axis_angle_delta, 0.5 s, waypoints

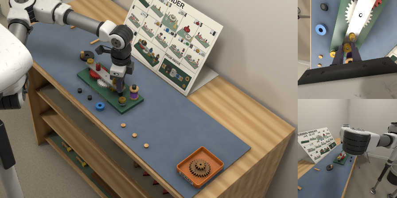R 638 -82 74, 0 0 -100, 86 51 0, 22. Base. Camera -184 -929 1235, 53 45 -72, 69 -72 5

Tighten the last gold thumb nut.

position: 0.1 0.0 0.0; rotation: 0.00 0.00 -1.00 25.3; gripper: 0.0
base: -0.1 0.0 0.0
